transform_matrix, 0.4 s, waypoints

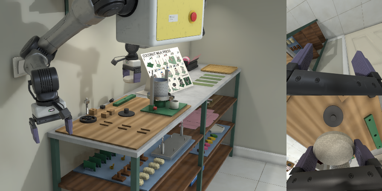R 459 -320 207, 1 0 -100, 98 -19 1, 87. L 56 447 228, -1 -9 -100, 30 95 -9, 94. Base. Camera -874 1055 668, 65 -71 -28, -74 -67 2
right matrix: 0.188 0.982 0.007 0.459 0.982 -0.188 -0.002 -0.320 0.000 0.007 -1.000 0.207; gripper: 0.087
left matrix: -0.954 0.299 -0.014 0.056 0.299 0.950 -0.093 0.447 -0.014 -0.093 -0.996 0.228; gripper: 0.094
base: 0.000 0.000 0.000

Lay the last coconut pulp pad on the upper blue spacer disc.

right matrix: 0.066 0.998 0.006 0.476 0.998 -0.066 -0.010 -0.458 -0.009 0.007 -1.000 0.235; gripper: 0.077
left matrix: -0.954 0.300 -0.014 0.056 0.300 0.950 -0.092 0.447 -0.014 -0.092 -0.996 0.228
